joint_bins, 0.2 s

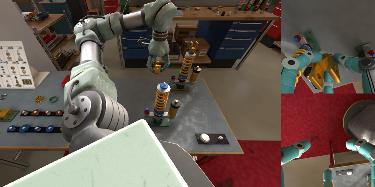R joints 124 72 -89 118 -125 151 60, 335 -373 1131, 0 0 -100, -34 94 0, 73, tips 0 -44 146, 39 22 146, -38 22 146. L joints 116 82 -100 113 -127 129 54, 364 458 1025, 1 1 -100, 37 93 1, 26, tips 0 19 145, 18 -10 146, -20 -11 146. Torso joints 334. Base. Head 61 48. Camera 62 70 1372, 32 59 -74, 88 -48 0

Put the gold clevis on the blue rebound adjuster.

128 128 128 128 128 128 128 131 128 128 128 128 128 128 128 128 128 135 117 139 141 139 141 136 20 128 128 128 128 128 128 128 128 128 128 128 128 128 128 128
